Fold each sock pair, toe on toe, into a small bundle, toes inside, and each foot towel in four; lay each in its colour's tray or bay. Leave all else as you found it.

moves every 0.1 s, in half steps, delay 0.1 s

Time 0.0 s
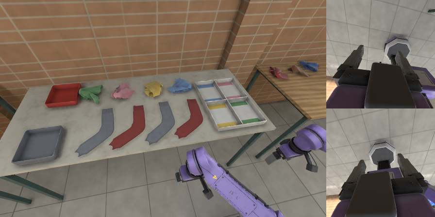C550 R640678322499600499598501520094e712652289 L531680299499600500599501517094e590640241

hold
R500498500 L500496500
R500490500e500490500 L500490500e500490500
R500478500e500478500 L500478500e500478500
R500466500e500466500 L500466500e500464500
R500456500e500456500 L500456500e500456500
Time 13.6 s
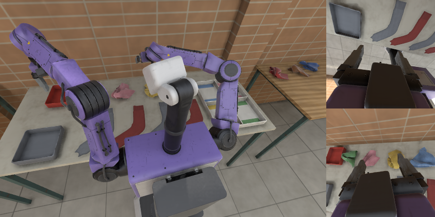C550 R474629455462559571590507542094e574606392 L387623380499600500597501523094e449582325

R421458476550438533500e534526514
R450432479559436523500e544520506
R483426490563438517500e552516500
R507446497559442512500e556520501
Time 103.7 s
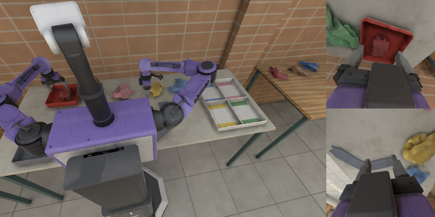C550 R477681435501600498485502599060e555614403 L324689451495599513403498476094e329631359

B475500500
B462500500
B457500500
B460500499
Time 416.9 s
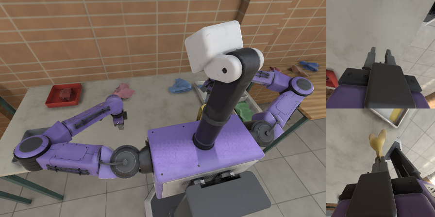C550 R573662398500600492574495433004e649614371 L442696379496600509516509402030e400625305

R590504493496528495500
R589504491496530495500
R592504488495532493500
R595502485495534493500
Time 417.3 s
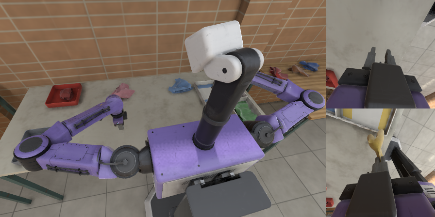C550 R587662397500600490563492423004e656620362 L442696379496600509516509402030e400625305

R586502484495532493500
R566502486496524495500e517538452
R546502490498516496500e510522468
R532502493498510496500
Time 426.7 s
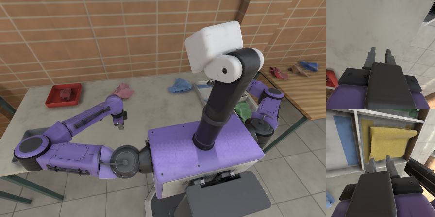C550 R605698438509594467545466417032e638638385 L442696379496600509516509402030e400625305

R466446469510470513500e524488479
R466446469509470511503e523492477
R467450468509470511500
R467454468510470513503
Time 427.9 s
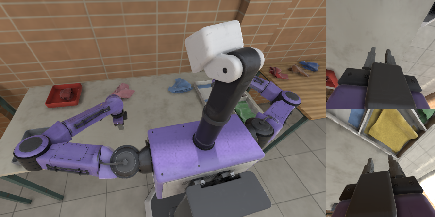C550 R592680427501599486584492446044e649633374 L442696379496600509516509402030e400625305

R499500498500500500500
hold
hold
B501500500
B508500500
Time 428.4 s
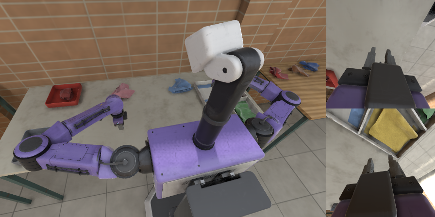C550 R592680427501599486584492446044e649633374 L442696379496600509516509402030e400625305

B522500500
B537500501
B549500501
B556500501
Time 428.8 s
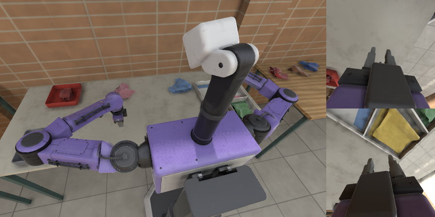C550 R590680437501599487584492446044e645633388 L440696389496599509517510402030e396625318

R500502504 B558500501
B554500501
B545500500
B532500500
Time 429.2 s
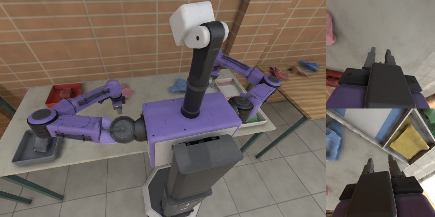C550 R584681459501599486584491446044e641633406 L434696411496600509517509402030e392625336

B516500500
hold
hold
hold
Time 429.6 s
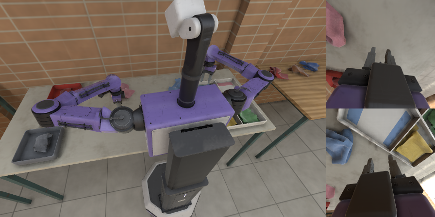C550 R582681468501599486584491446044e639633415 L432697419496600508517509402030e390625345

hold
hold
hold
hold
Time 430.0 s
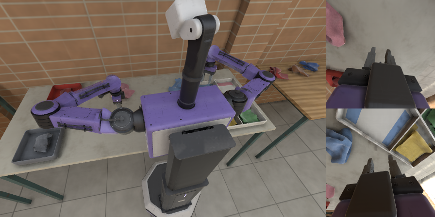C550 R582681467501599486584491446044e639633414 L433696419496600509517509402030e390625344

R495496493503492503500 L502500510500484500500
R489496494507482506500 L502504525499468498503
R484496493510476509500 L506504541498458496500
R482494494510474509500 L508502546500454496495
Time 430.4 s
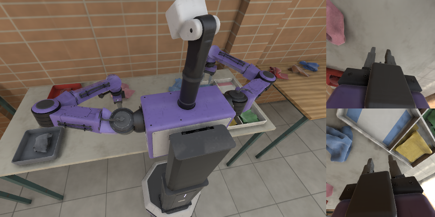C550 R581680466500599489587494451044e640633413 L433697421496600508528509404033e391623349

R481492491510474509500 L512498549500454496500
R480490489510474509500 L512498551500454496500
R478492488510474509500 L514498555500454496500
R476492488508474510500 L516500556499454498500
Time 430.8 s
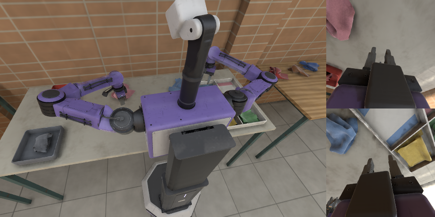C550 R578679465496600494593501464044e641633412 L434697429496600507551508414028e393620357

R475494486508474510500 L515498559499454498500e523486562
R477494486508474510500 L514498561501454497500
R474494485510474509500 L514498561500454496503
R472492485511474511500 L512500560500454496500
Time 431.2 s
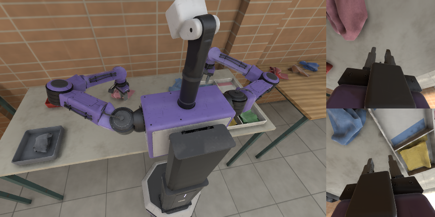C550 R574678463492600498598508479044e642633410 L437697439496600505573506432028e397616368

R472490485511476511500 L509502559500454496500
R472488485508476510500 L506502558501454497500
R474490485510474509500 L508500555501454497503
R474490485510474509500 L509500553501454497495
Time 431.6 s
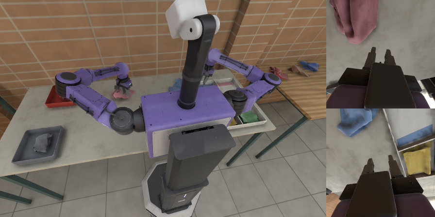C550 R569676460486599503599515495044e644633409 L439697449497600504589504455031e402614377

R474490485510474509500 L508500551501458497500e529498538
R475490486508474510500 L509502548501460497500e529504538
R475490486508474510500 L508508551499464498500e532508541
R475492486508474510500 L509514555499464498500e538508545
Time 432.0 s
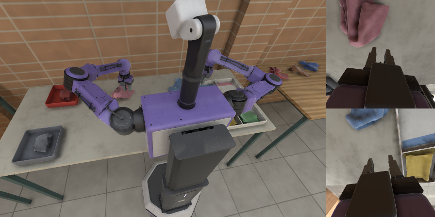C550 R564674457479598506597520514044e644633407 L440697459498600503598503483026e409614387

R475490486510474509500 L510520556499464498500e541514548
R475492486510474509500 L509526555500464500500e541522546
R478492488511474511500 L511528552500464500500e541522542
R478494489511474511500 L511530547500464500503
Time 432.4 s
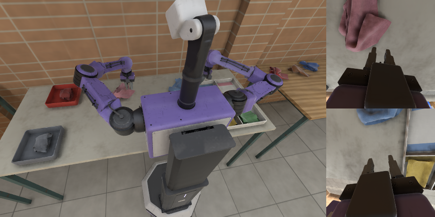C550 R560673455473596508592524531044e645633406 L442701469498600501600502505026e416617395

R481492491510476509500 L510526546500464500500
R483492490508476510500 L509524542500464500496
R485492489508474510500e503506490 L507520538499462498500
R485494491508474510500 L506518530499462498500
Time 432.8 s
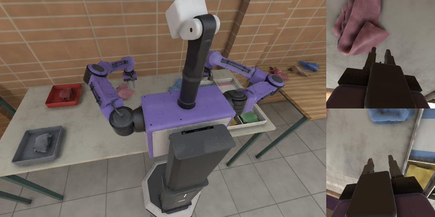C550 R557672453467594509586526544044e646633405 L443705476498600500597502524025e422620400

R485496491510474509500 L505514522500464500500
R486496493510476509500 L503508514500466500500
R491498495507484506500 L501504508500476500500
R497500497503492503500
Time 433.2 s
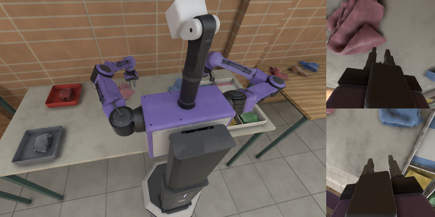C550 R554671452460591509576528558044e647633403 L444708480499600499589502545025e428623404

hold
R500500500
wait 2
L501508502
L500520504
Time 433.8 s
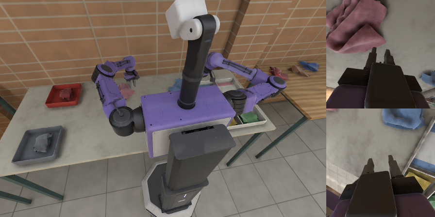C550 R554671452459591508574528561044e647633402 L444708481499600499587502550025e428623404

L499530507
L495534509500500500503
L495536509
L495536504502500499496
